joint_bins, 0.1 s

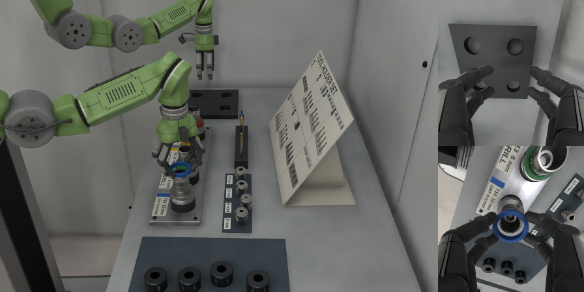R joints -19 -34 87 53 49 -133 41, 429 -79 139, 0 0 -100, 89 46 0, 38, tips 19 -27 146, 18 27 146, -18 26 146, -18 -28 146. L joints 39 18 41 45 134 129 1, 486 523 118, 0 0 -100, 6 100 0, 52, tips 18 34 147, 18 -34 147, -18 -34 146, -18 35 147. Torso joints 821. Base. Camera 532 -1003 812, 0 83 -55, 100 -1 -3

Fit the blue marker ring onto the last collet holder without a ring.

128 129 122 129 124 134 124 47 128 128 128 128 128 128 128 128 128 128 128 128 128 128 128 128 128 128 128 105 128 128 128 128 128 128 128 128 128 128 128 128 128 128 128 128
